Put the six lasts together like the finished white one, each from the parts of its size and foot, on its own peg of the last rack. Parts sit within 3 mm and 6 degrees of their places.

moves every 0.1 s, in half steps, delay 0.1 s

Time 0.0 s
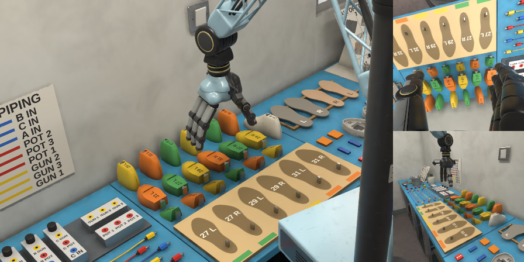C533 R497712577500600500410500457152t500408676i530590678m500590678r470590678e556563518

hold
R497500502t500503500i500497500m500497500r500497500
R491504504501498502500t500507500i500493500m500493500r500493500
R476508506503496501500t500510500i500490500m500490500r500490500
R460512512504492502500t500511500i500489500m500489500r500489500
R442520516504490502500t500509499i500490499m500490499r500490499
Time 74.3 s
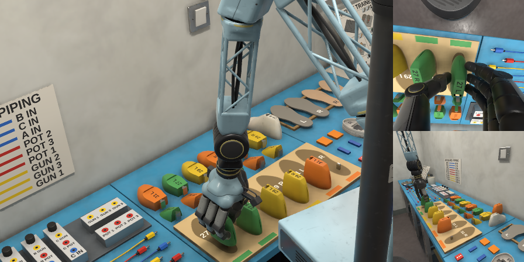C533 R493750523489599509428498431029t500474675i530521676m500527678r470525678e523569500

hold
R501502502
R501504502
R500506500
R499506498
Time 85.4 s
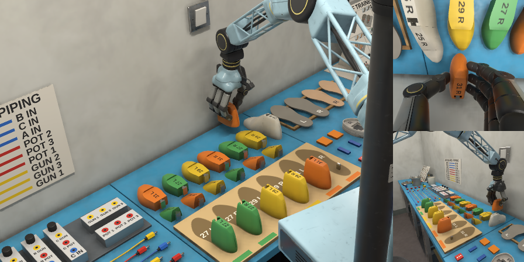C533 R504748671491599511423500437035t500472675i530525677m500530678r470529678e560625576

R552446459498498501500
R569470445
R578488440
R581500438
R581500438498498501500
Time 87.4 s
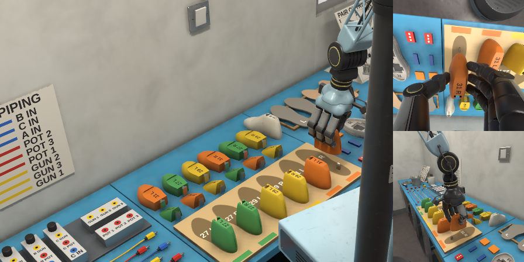C533 R579742604489599510426498433035t500472675i530525677m500530678r470528678e609576540

R521532474
R513526487
R509518492
R504506495
R501500497
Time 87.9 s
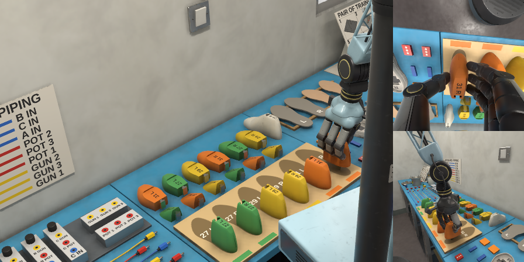C533 R584749599489599509426498433035t500472675i530525677m500530678r470528678e613579542

hold
hold
R502500499
R502502499
hold
R499502498498498501500t500519494m500485495r500487497
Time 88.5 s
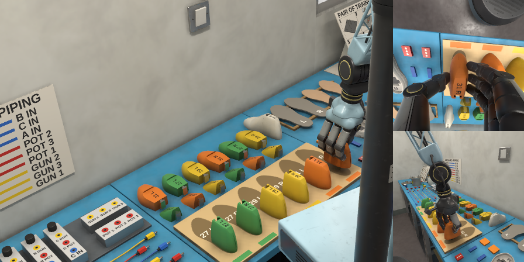C533 R584749599489599509426498433035t500472675i530525677m500530678r470528678e613579542

hold
R502500499
R500502500
R500504500
R502506499
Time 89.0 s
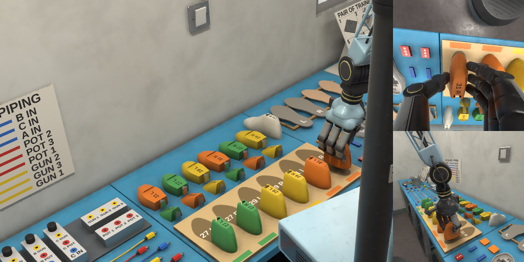C533 R584750599488599508427497432035t500471675i530525677m500529678r470528678e614580542

R502504499
R499504498
R499504498
R499506498
R500504500
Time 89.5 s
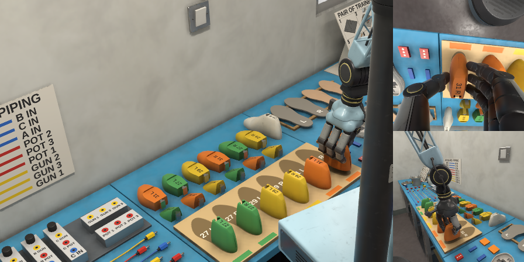C533 R584752599488599508427497432035t500471675i530525677m500529678r470528678e614581544

R500502500
hold
hold
R500504500
R502510499
R500514500
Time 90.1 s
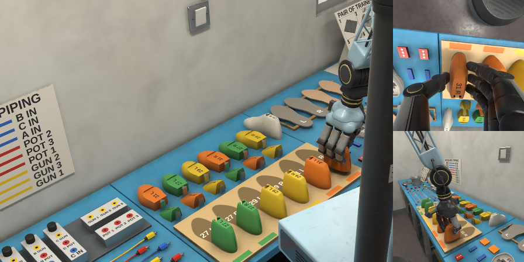C533 R584753599488599508427497432035t500471675i530525677m500529678r470528678e613581544

R500512500
R500512500
R500512500
R500508500
hold
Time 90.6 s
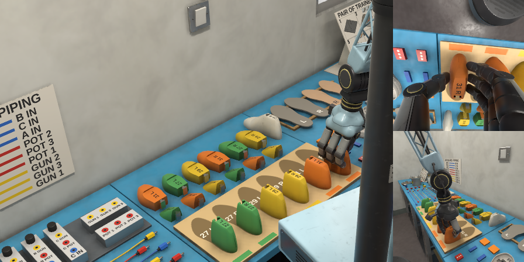C533 R584756599488599509427497432034t500471675i530525677m500529678r470528678e613583547

hold
R500506500
R500504500
R500502500
R500500500
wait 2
Rt500484500i500509500m500510500r500510500
Ri500510501r500510501
Rt500484500i500511501m500511501r500511501
R500502500t500485500i500512501m500511500r500511500
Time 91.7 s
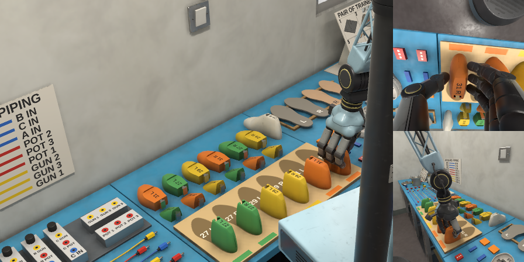C533 R584756599488599509427497432046t500464675i530529677m500534677r470533678e613583547

Rt500495501i500511501r500510500
Rt500499501i500511501m500505500
Ri500511500
Rt500502500
hold
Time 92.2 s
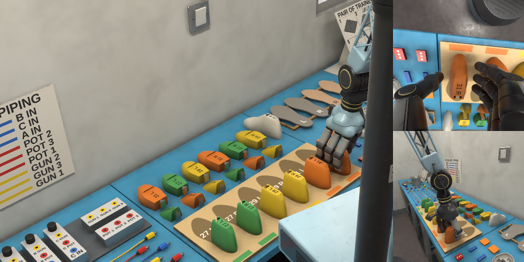C533 R584756599488599508427497432067t500454676i530545679m500545678r470545678e613583547

hold
R499492498
R499482498
R500466500e496476476
R498454501
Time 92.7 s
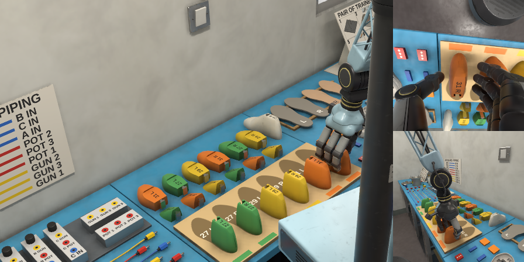C533 R584754598488599508427497432067t500455676i530550678m500545678r470546678e613582546

R488440503499498498500
R473436506
R442454514499498498500
R414480518497498499500
R400496522496498498500
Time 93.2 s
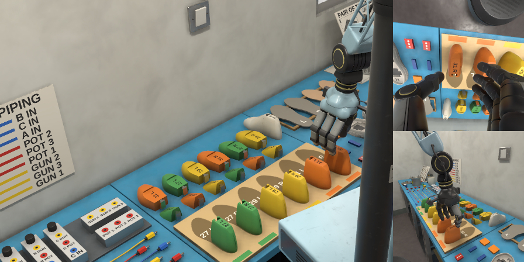C533 R578740600489599508428498431067t500455676i530550678m500545678r470546678e608574537

R400500522498498497500
R398502519499496498500
R398504511
R400504503499498498500
R401502490499498498500
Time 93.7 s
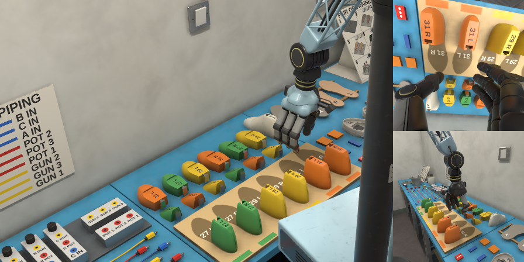C533 R551740605491599506429497430067t500455676i530550678m500545678r470546678e591577544

R400502479499498498500
R403504472499498498500
R401504469499496498500
R399504470
R401504469497498499500
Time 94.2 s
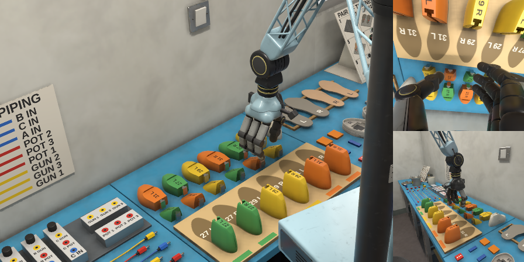C533 R524741600493600504431498428067t500455676i530550678m500545678r470546678e573578545

R403504468497498499500
R403504468499496498500
R403504465499496498500
R403506465
R404504469497498499500
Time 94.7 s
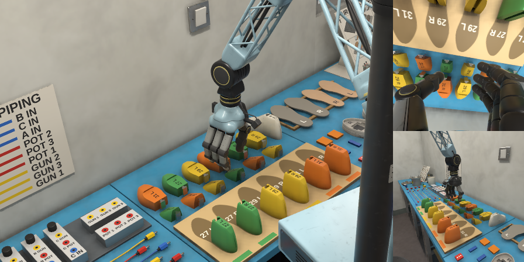C533 R498743591494600502432498426067t500455676i530550678m500545678r470546678e555581545

R404504469
R404504469499498498500e435520488
R404502469499498498500
R403504468499496498500
R404506469
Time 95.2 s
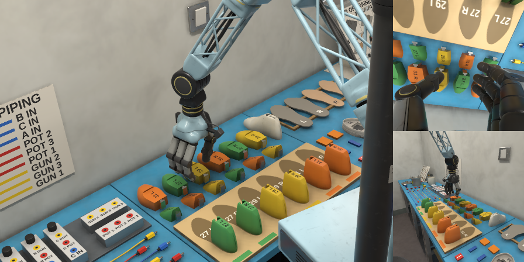C533 R472744583496600500433497425067t500455676i530550678m500545678r470546678e538587542

R407508470497498499500
R418524472497498499500
R434540479
R454548487500498500500
R471544492500498500500
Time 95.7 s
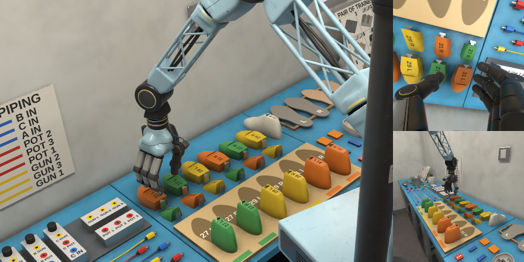C533 R449749575497600498435497424067t500455676i530550678m500545678r470546678e523596542

R484534494
R491520497
R496510498
hold
hold
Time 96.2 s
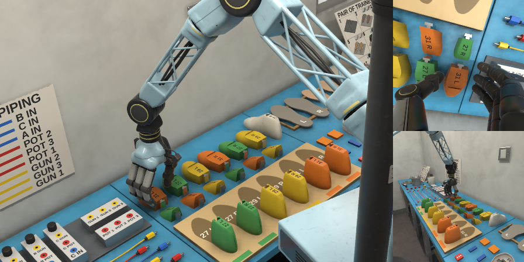C533 R444757574498600498436497423067t500455676i530550678m500545678r470546678e517603543

hold
hold
R500504500
R500510500
R502520499
R502526499
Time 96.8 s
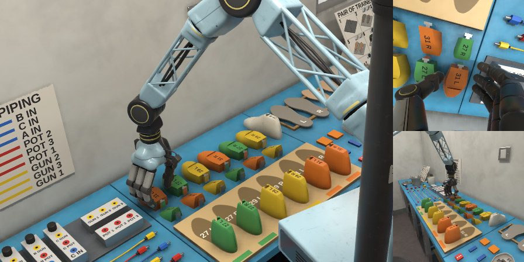C533 R444758574498600498436497423067t500455676i530550678m500545678r470546678e517604543

R500530500
R500530500
R500522500
R502512499
R502506499
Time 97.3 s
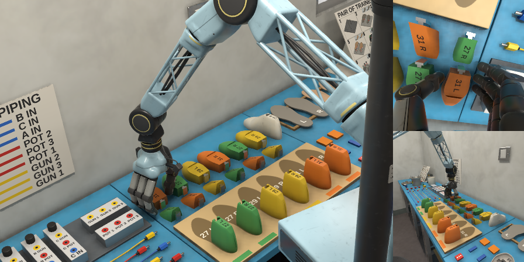C533 R444765574498600498436497423067t500455676i530550678m500545678r470546678e515608545

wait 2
R501500502
Rt500501501
hold
Rm500490500r500489500
Rt500516500
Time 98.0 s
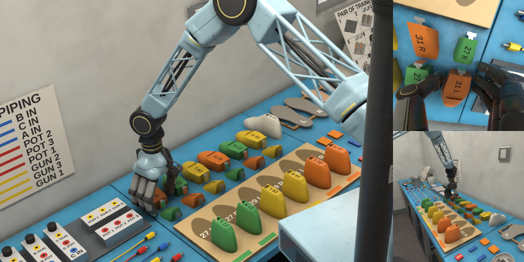C533 R444766574498600498436497423066t500456676i530550678m500545678r470546678e514608545

Rt500517499m500491500r500489500
Rt500517499m500491500r500490499
Rt500518497m500491500r500488498
Rt500520495
Rt500523493m500490499
Rt500523493
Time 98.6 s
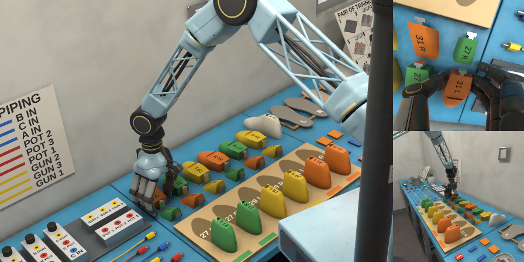C533 R444766574497600498436497424051t500465677i530550678m500539679r470539679e515608545

Rt500524492
hold
hold
R500494500
R500486500
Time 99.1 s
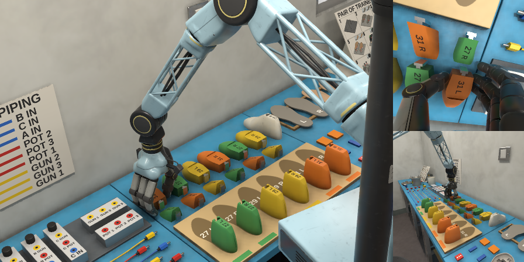C533 R444766574497600498436497424050t500467676i530550678m500541680r470541679e515608545

R498472501
R498460501
R500444500500498500500
R504432500
R527432504
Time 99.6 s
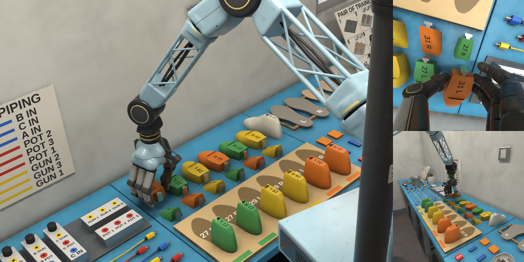C533 R444756574498600498436497423050t500468676i530550678m500542680r470542680e517603543

R554440513
R578460521
R592480524
R596492523e558470508
R599494524
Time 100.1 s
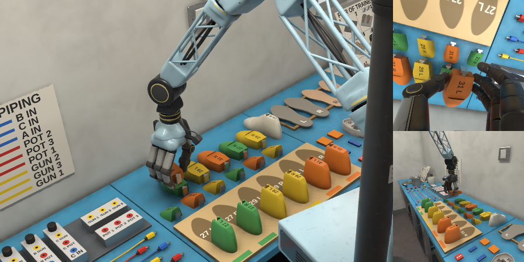C533 R462745578497600498436497423050t500468676i530550678m500542680r470542680e531591542

R600494526498500501500
R600494526
R598492527
R597492525
R597492525
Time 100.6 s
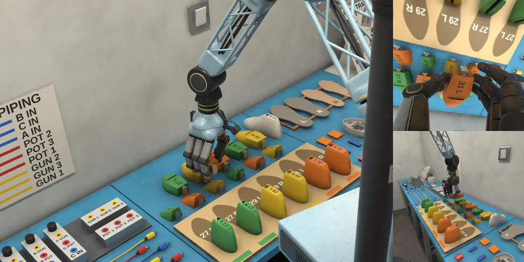C533 R489744585497600497437496423050t500468676i530550678m500542680r470542680e548584545

R599492524
R598494522
R596494523499498498500
R596494523e556488502
R597494525
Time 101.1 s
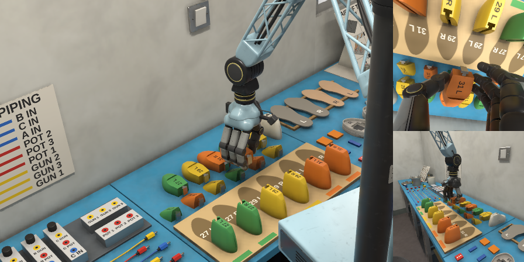C533 R515742591497600497437496422050t500468676i530550678m500542680r470542680e565580546

R597494525
R596494523
R596496516
R594498506500500500500
R583502496
